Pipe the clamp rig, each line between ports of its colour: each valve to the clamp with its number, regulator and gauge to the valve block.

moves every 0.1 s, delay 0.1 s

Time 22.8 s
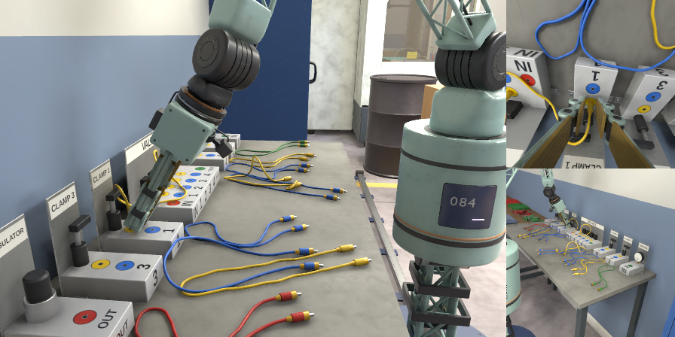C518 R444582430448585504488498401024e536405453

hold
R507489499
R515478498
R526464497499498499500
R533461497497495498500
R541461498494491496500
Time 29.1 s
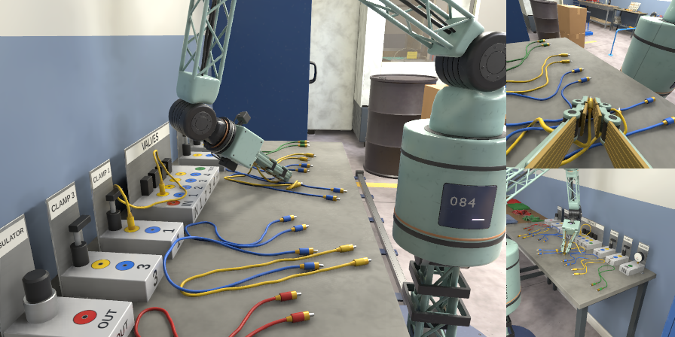C518 R521594522565557550561500421012e502433485

R497472504494503512500
R494473507492504516500
R493473509492506517500
R494473510492507518500
R493474510492506518500
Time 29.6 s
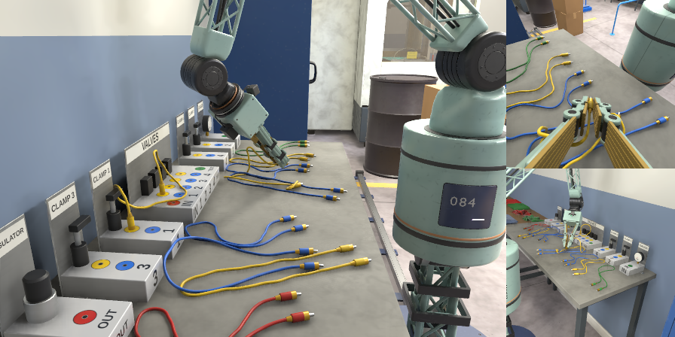C518 R518582524553574541556505417012e519409495

R492476511493506518500
R490478511494507517500
R489481512494507517500
R489483513494507518500
R490484514494507519500
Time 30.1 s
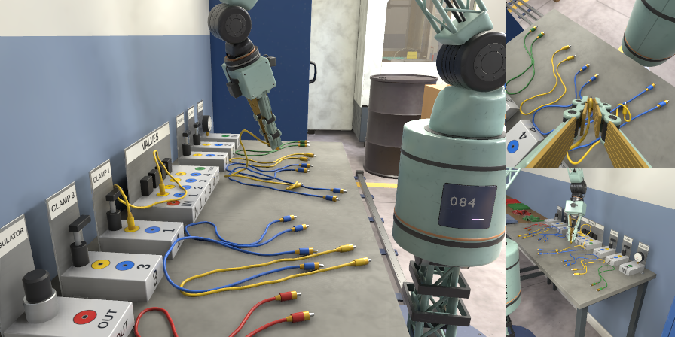C518 R514571529533590527544510411012e542386509

R489485514494507519500
R487486514494507518500
R486488515495507518500
R485489516496508518500
R484492516496508519500
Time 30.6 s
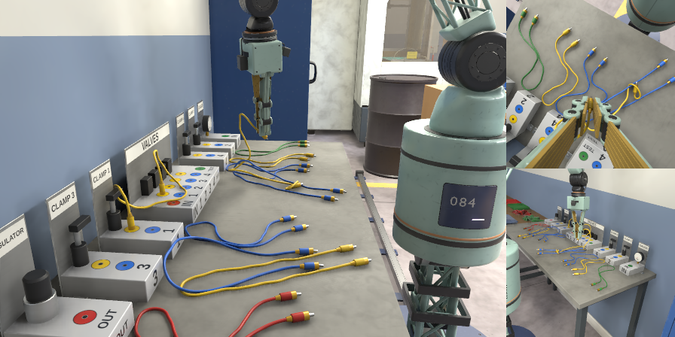C518 R507562537502599513527512405012e562374520

R482495516495508519500
R480498518495508518500
R478500519495508518500
R476505519496508518500
R475507519495508519500
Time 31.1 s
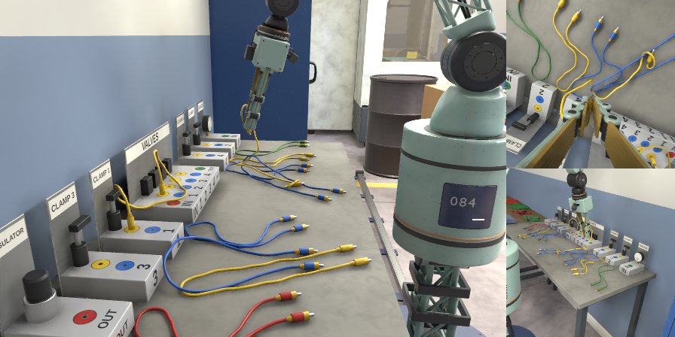C518 R497560546472596507509509401012e568371528

R473512519495508519500
R472518516495508519500
R469522514496508518500
R468525512496508517500
R465524509497505514500
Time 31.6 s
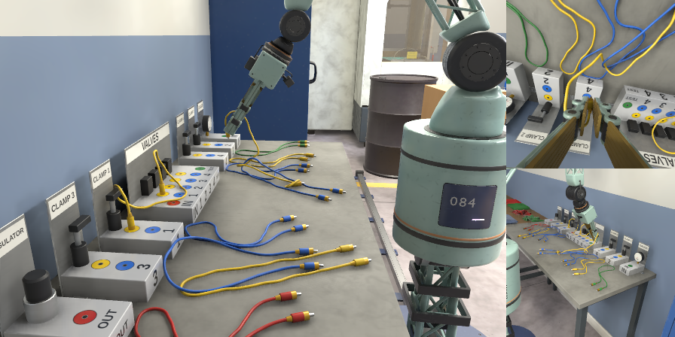C518 R483567555445583505492501400012e554381542

R462522507498503509500
R465516504
R470512503
R479508502
R486504501
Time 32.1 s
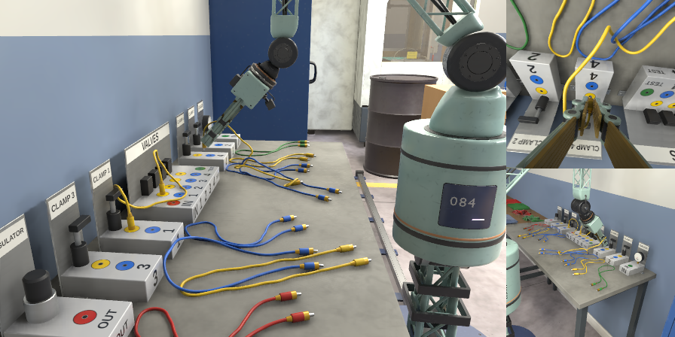C518 R466576559435575505487496401012e537395548

R493503499
hold
hold
hold
hold
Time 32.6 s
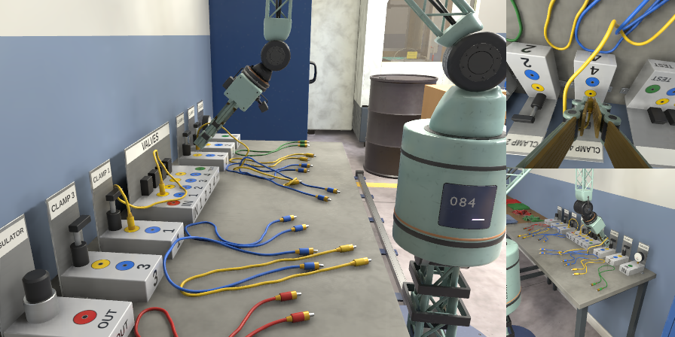C518 R462577559434575506487496401012e535397548

hold
R501503501501500500500
R501505501502500500500
R500506501
R499505500
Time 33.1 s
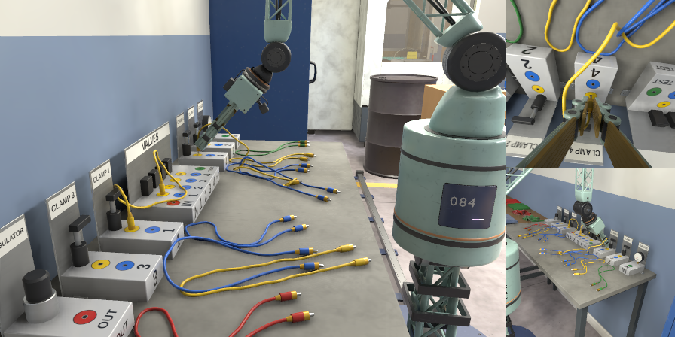C518 R462579559434575506487498401012e534398548

R499505500
R499506501
R500507501
R500509501500500500500
R500509501
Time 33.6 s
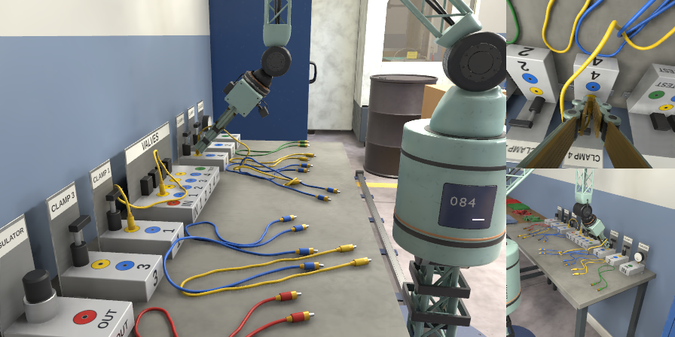C518 R462581559434574507488498401012e532401548

R500509501
hold
hold
R501503501500500498515
R501502501500500498512
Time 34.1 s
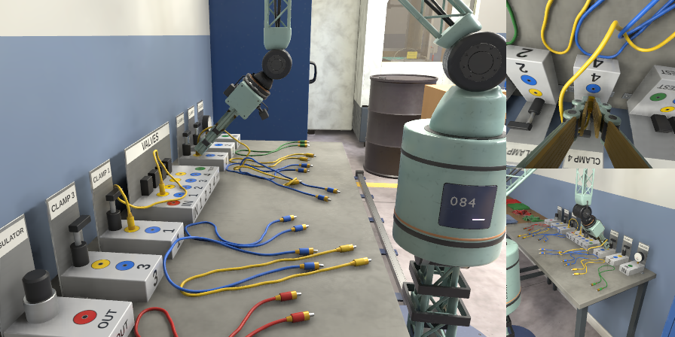C518 R461582559433574507488498401012e530402549

hold
hold
hold
hold
hold
hold
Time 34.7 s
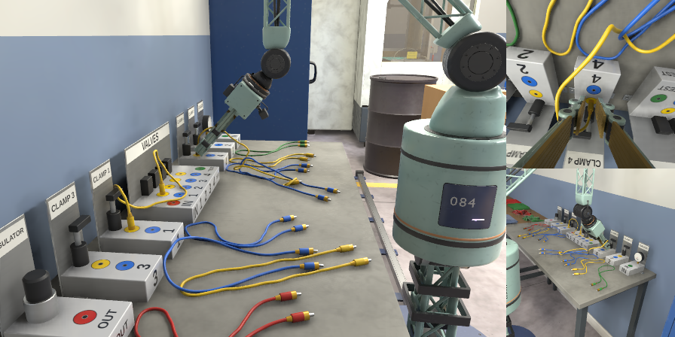C518 R462582560434575507488498401024e530402549

R508491499
R517481498
R528468497500500498500
R534463497501499495500
R538464496502499489500
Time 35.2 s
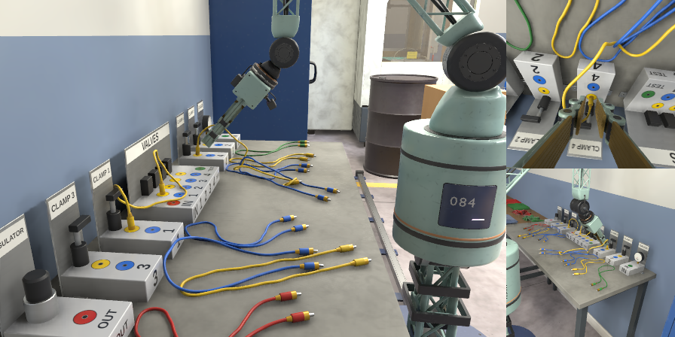C518 R468575559435575507488498401024e538395547

R538469495502498485500
R537477491502498482500
R539481488502497480500
R536488484502496479500
R532495482502496479500
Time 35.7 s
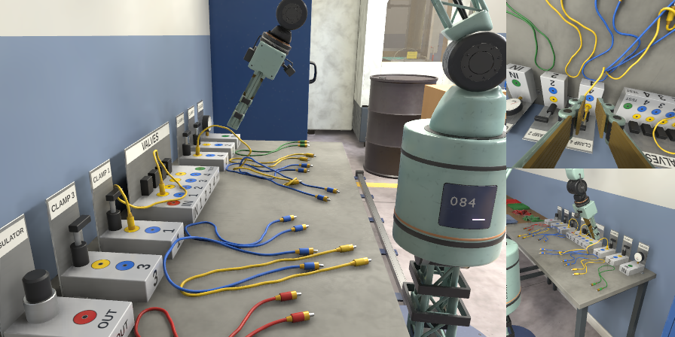C518 R489560554456590508493505400024e564375536

R529499477501495479500
R525500474501494479500
R522503471501493479500
R517504471502493480500
R514506473502493480500
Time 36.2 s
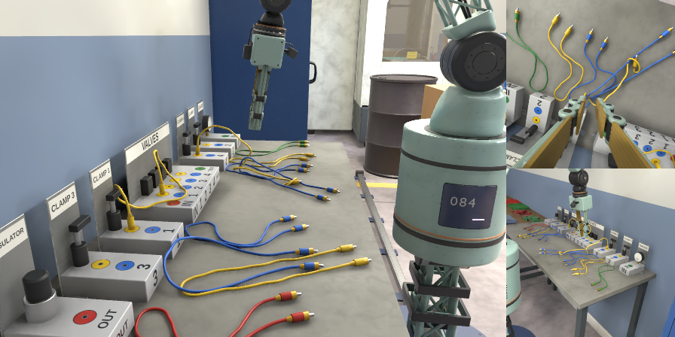C518 R503559542488599508505508400024e569371526

R513508475501494480540
R513510476501494480500
R514511476501494480500
R513511477502494480500
R511512480502495481500
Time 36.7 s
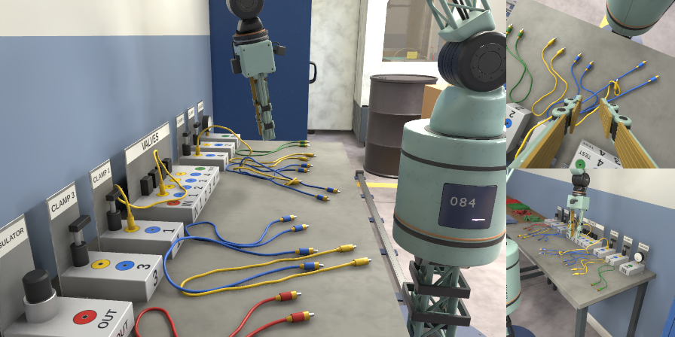C518 R510564529520597512519508402047e555378516

R510514482502495480500
R510516484502495480500
R510517486503496480500
R512516487503497480500
R512517489503497481500
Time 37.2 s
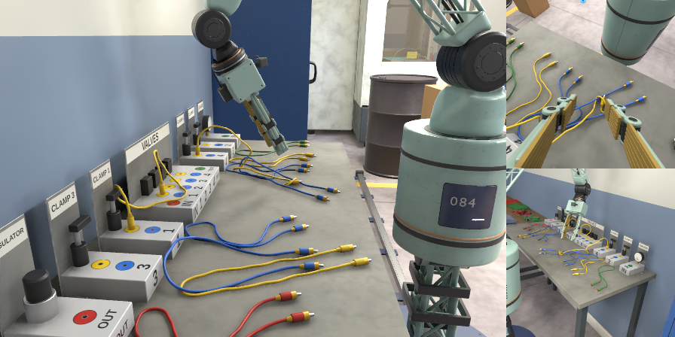C518 R516571520550585520529505404064e534393507

R512520490504498481500
R512520492504498481500
R510519494503499483500
R509515497503499486500
R507512498502499489500
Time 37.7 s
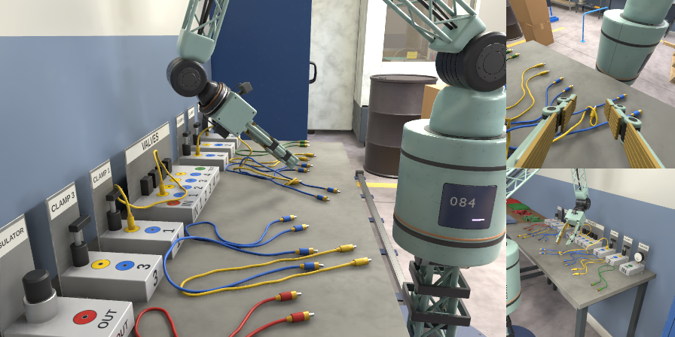C518 R521580516572564526534501406064e512416499

R505510499501500493500
R504508500
R503505500
R501502499
hold
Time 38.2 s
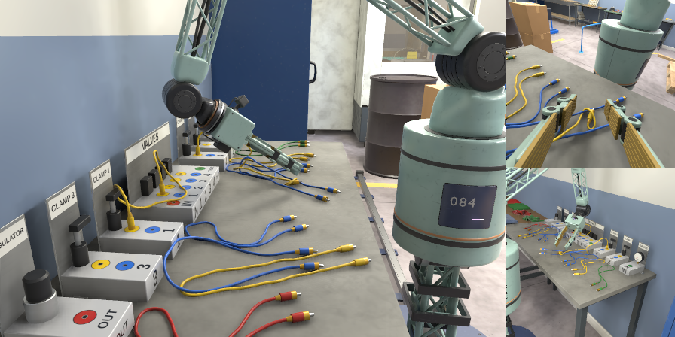C518 R524584516578557527534499406064e505426497

hold
hold
hold
hold
hold
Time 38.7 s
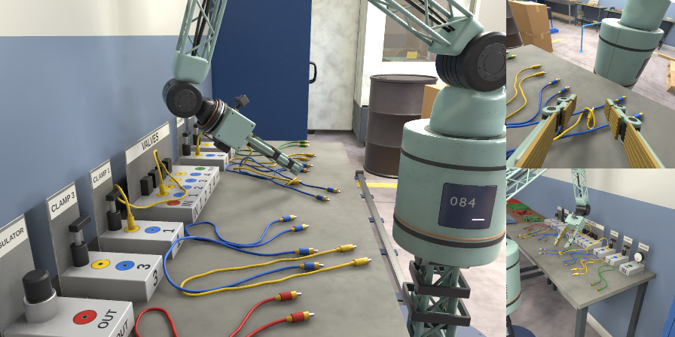C518 R524584516577557527534499406064e505426497

hold
hold
hold
hold
hold
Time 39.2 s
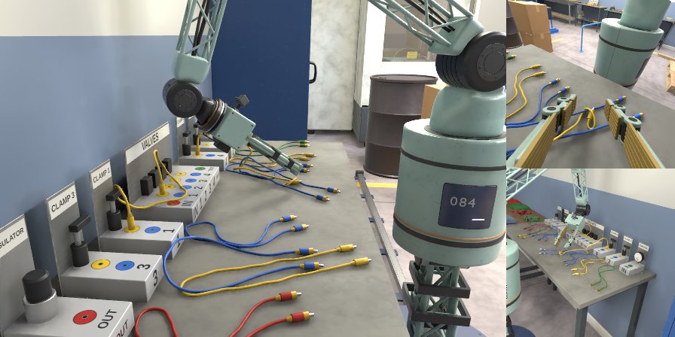C518 R524584516577557527534499406064e505426497

R500502498500504500465
R500504497500508500500
R500506497500511500500
R500507497500512500500
R500509497500511500500
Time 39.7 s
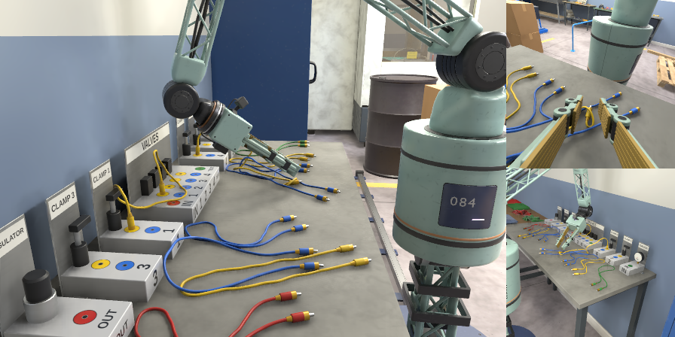C518 R524586514580557519523500403030e504427500

R500510497500509500500
R501509498500506500500
R500506500
R500503500
hold
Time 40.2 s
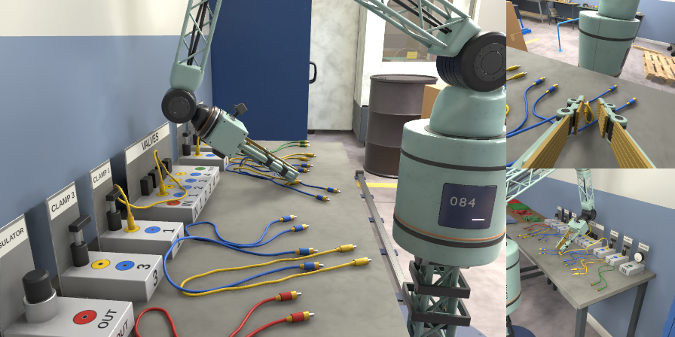C518 R524590514582557510512500401029e501432506

hold
R501504500
R501508500
R500509500
R499507500
R499505500
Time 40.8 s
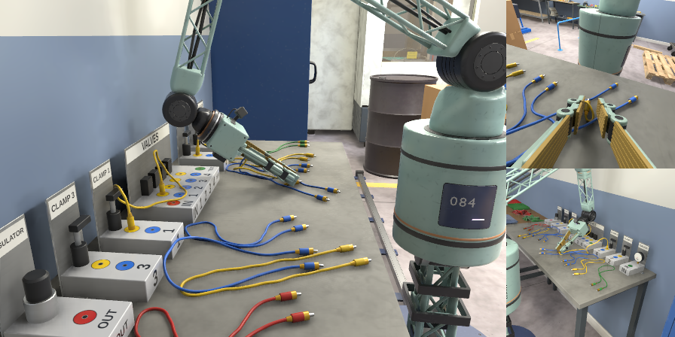C518 R524592514582557510512500401029e500434506

R500503500
hold
R500500500500500500471
hold
hold
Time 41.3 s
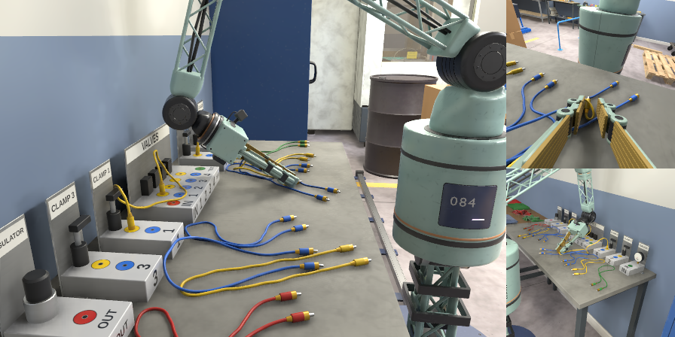C518 R524594514582557510512500401029e499435506

hold
hold
hold
hold
hold
R501491501499500503500
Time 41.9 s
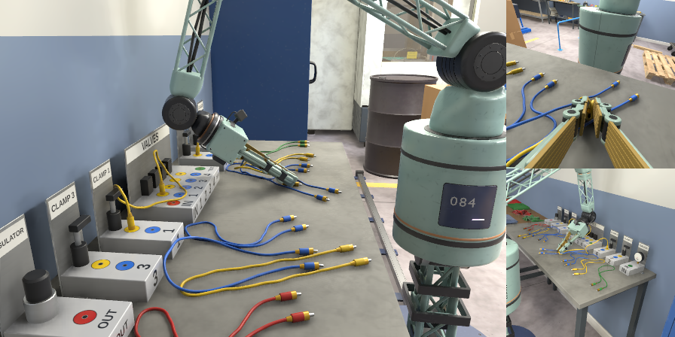C518 R524594514582557510512500401013e499435506

R501482502499501506500
R501473503499502512500
R499470504499503515500
R499469506499503517500
R499471507498503518500
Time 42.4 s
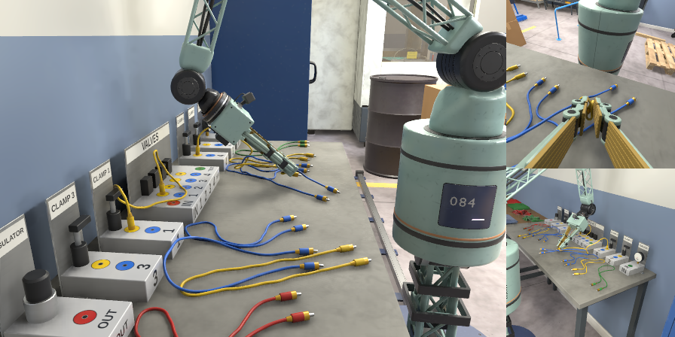C518 R524584515573568508510501401013e510418509

R499472506498504517500
R499472505499504518500
R498473505499503518500
R498474505499503518500
R496475505499503517500
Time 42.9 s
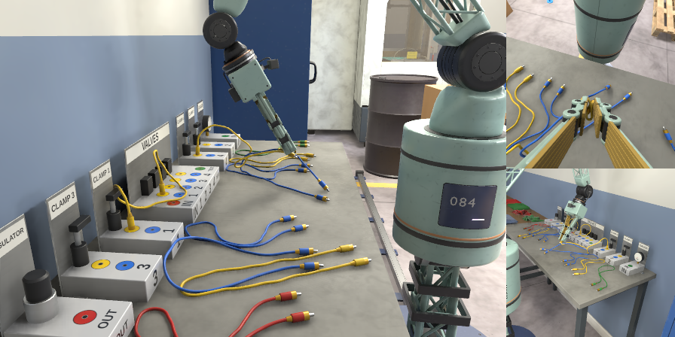C518 R523570518547588502504500400013e538390514

R496476505499503517500
R495477505499503516500
R495480505499503515500
R494484504499503512500
R495489504499502509500
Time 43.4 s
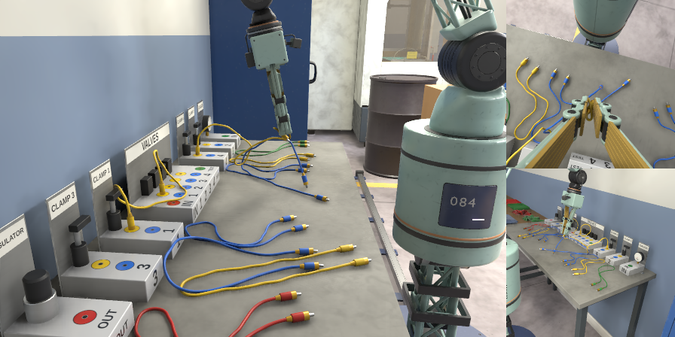C518 R520558520519598498498499400013e565372517

R494492502499501506500
R496495500
R497497500
hold
hold
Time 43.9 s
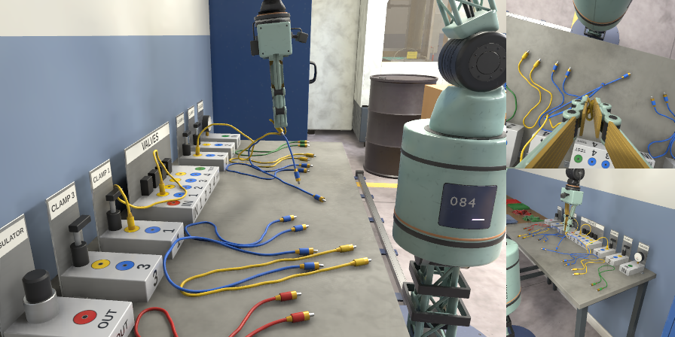C518 R518554521509600497497497400013e573368518

hold
hold
hold
hold
hold
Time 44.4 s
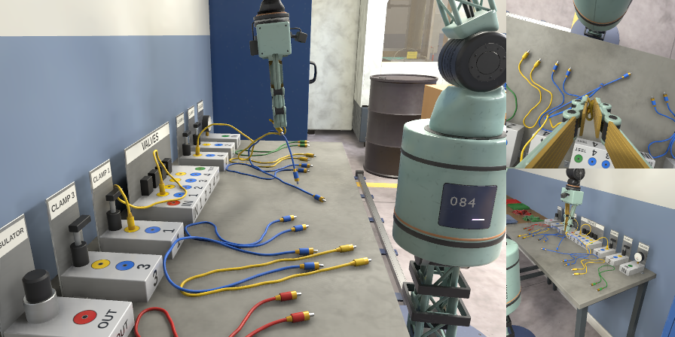C518 R518554522509600497497497400013e573368518

hold
hold
hold
hold
hold
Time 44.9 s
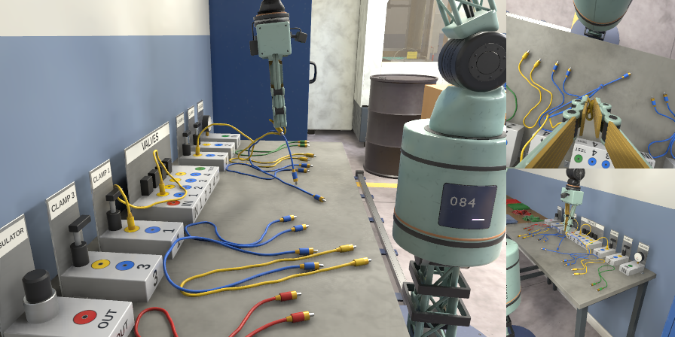C518 R518554522509600497497497400013e572368518

hold
hold
R496499493
R492498486
R487498479
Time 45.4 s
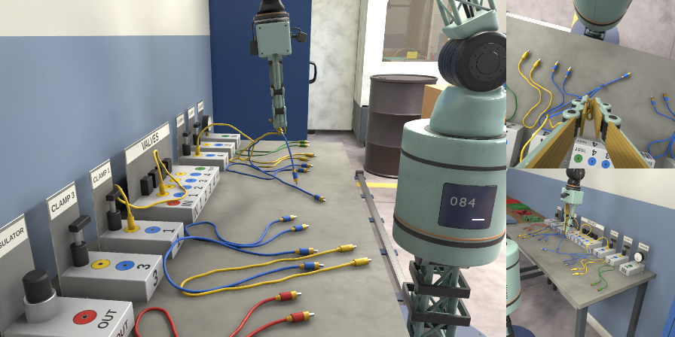C518 R518554521509600497497497400013e572368517

R484500476
R484508478499500501500
R487517486
R493524500
R499526513
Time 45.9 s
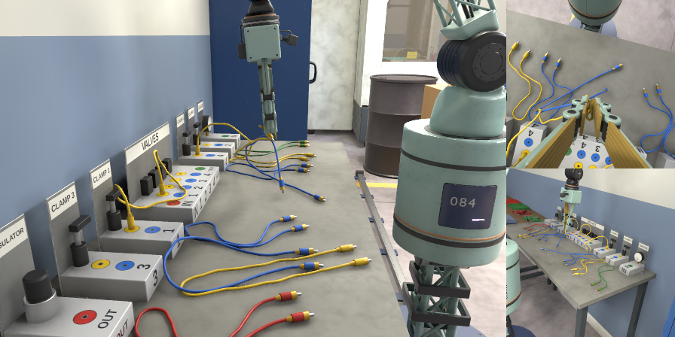C518 R510556510510600498497499400013e566372511

R503525522
R504523526
R504523526
R502524525
R501523521
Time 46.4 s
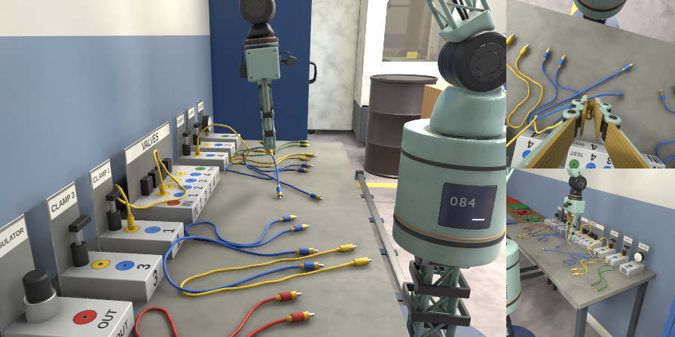C518 R511570521509600495497496400013e555378519

R501521518
R502517513
R501513510
R501509507
R501507504
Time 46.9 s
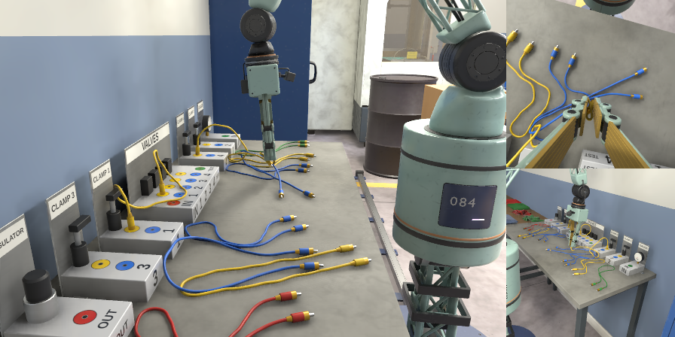C518 R512580529509600496497496400013e546384526

hold
hold
hold
hold
hold
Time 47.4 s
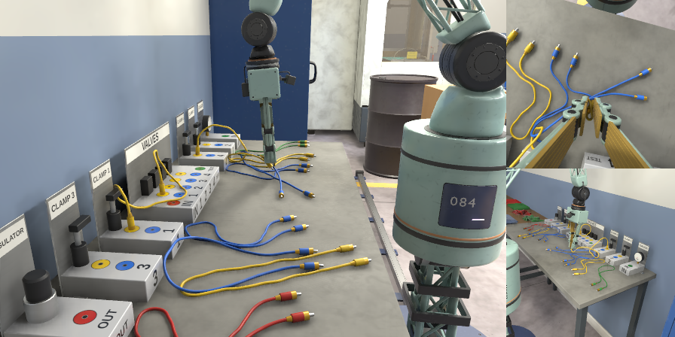C518 R512581530509600497497497400013e544385526

hold
R505502499500500497500
R511504499500500493500
R516507499500499488500
R519509500501499484500
R519509500501499482500
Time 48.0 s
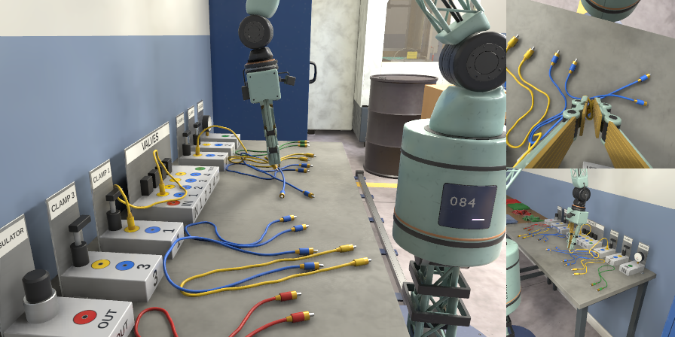C518 R516583530517598497497497400013e541388526

R519508500501499481500
R519506500500499481500
R518507500500500481500
R519507499500500481500
R519507499500499482500
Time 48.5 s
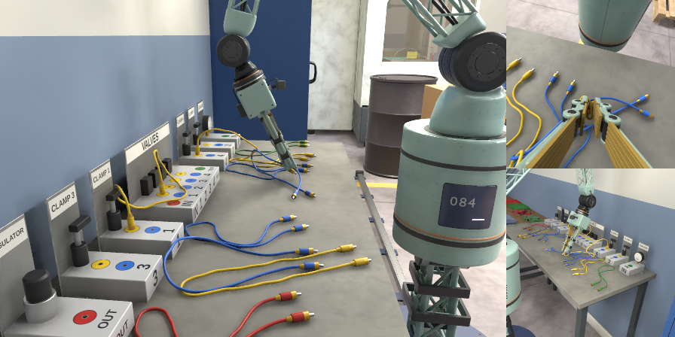C518 R526587530547588498498499400012e527400526

R521506498501499482500
R523505498501499482500
R525505497500499486500
R526504497500500491500
R523502497500500496500
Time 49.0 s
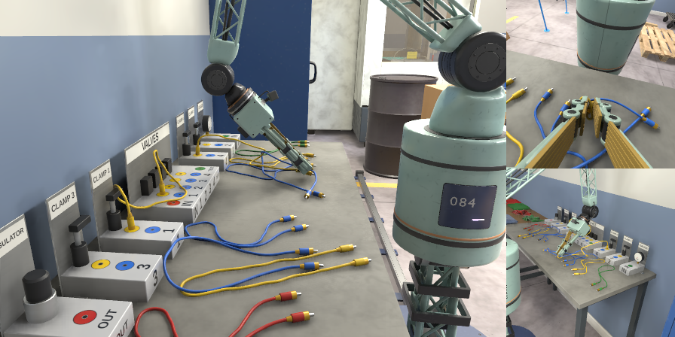C518 R537590529571571499499500400012e512416525

R517500498
R511499498
R507500498
R503501499
hold
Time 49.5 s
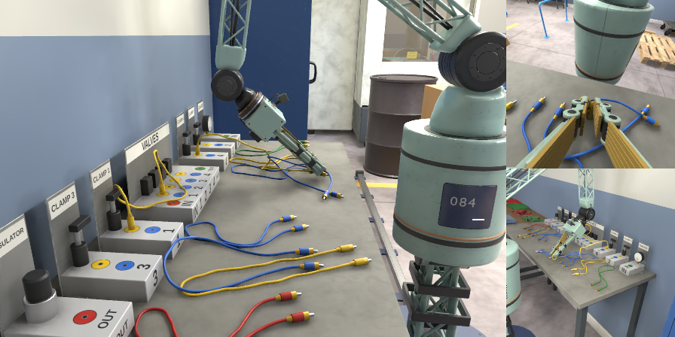C518 R545590527573569499499500400012e512416525

hold
hold
hold
hold
R497492500500500502500
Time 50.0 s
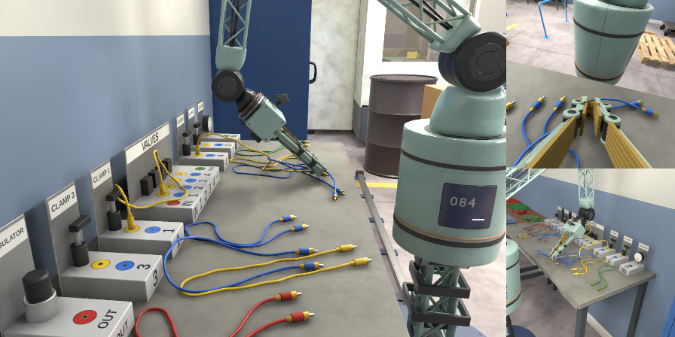C518 R546590527573568499499500400012e512417525

R494482501500501505500
R492472502500501510500
R490467503499501513500
R488464501499501515500
R487464500500500515500
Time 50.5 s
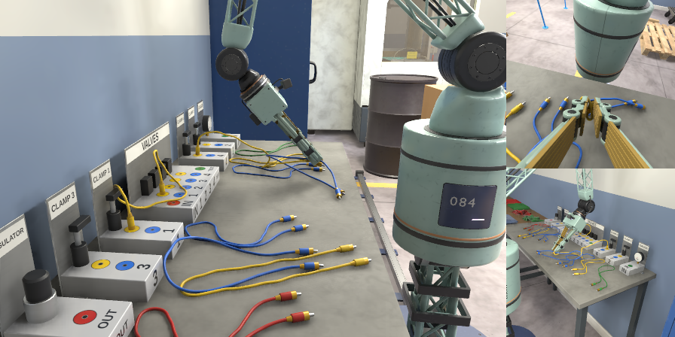C518 R542580528564577498498499400012e525402525

R486464499500500515500
R485464498500500515500
R484464499500500516500
R485464499500500516500
R485466499500500515500
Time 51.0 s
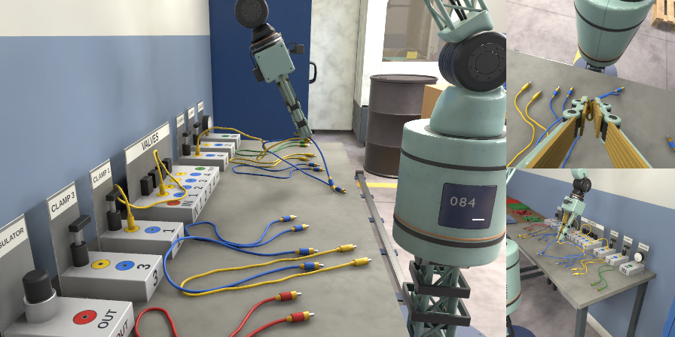C518 R534561528539592498498499400012e556378522

R486470499500500512500
R489478499500499503500
R493485501500500492500
R494490502500500484500
R496491502500500479500
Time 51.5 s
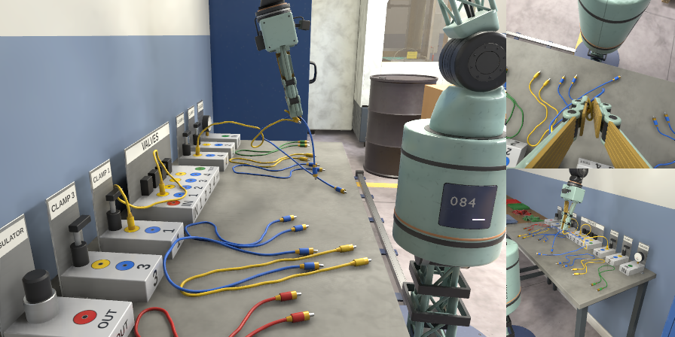C518 R528547527526596499499499400012e573368519

R497493501500500478500
R498494501500500478500
R499495501500500478500
R500495502500500478500
R501495502500500478500
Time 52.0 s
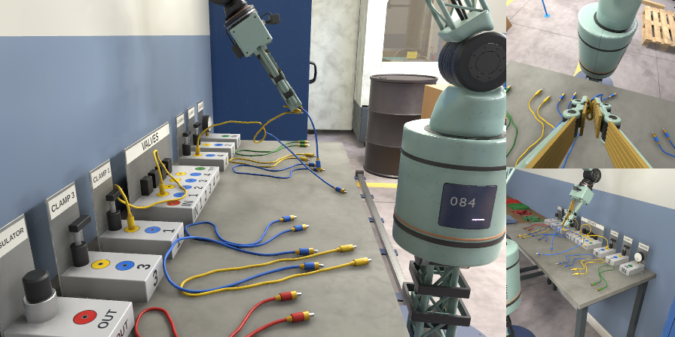C518 R527543528557582498499499400012e552380521

R502496502500500478500
R503497501500500478500
R503497501500500478500
R505497501500499477500
R506497501500499477500
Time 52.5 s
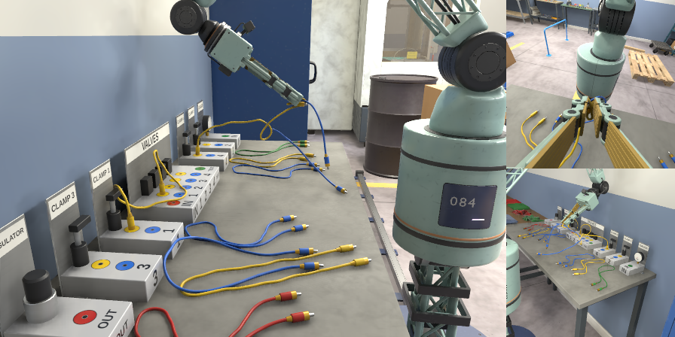C518 R528540529582557498498499400012e530397523

R507498501500500477500
R508497501500500478500
R508497501500500481500
R507497501500500485500
R505498501500500490500
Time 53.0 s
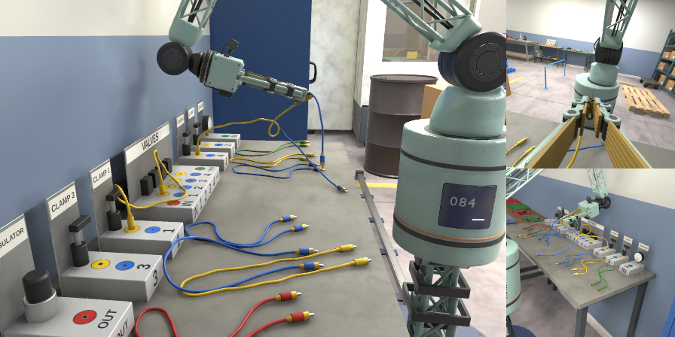C518 R532538529597525499499500400012e512416524

hold
hold
hold
hold
hold
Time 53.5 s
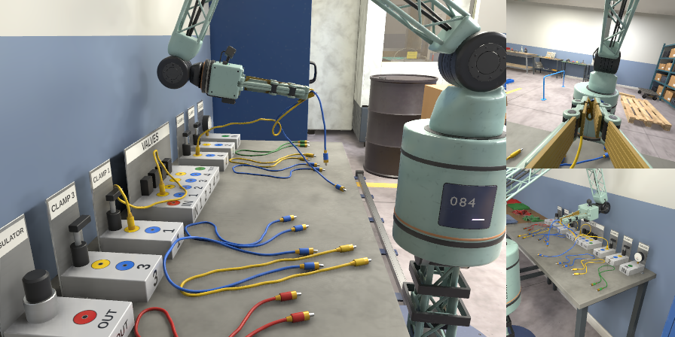C518 R533538530599517499499500400012e509421524

hold
hold
hold
hold
hold
